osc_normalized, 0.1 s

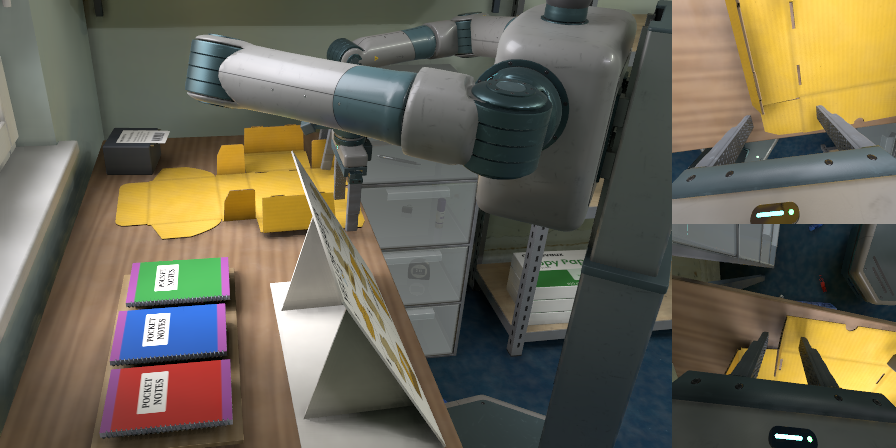R 595 -284 807, 15 9 -98, -62 78 -3, 54. L 437 -79 806, 5 -6 -100, 61 -79 8, 112. Base. Camera -84 1063 1492, 37 -78 -50, -90 -44 3

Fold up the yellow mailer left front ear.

[0.001, -0.001, -0.028, 0.001, 0.000, 0.013, 0.15, 0.021, -0.026, -0.003, 0.000, 0.000, 0.000, -0.76, 0.000, 0.000, 0.000]
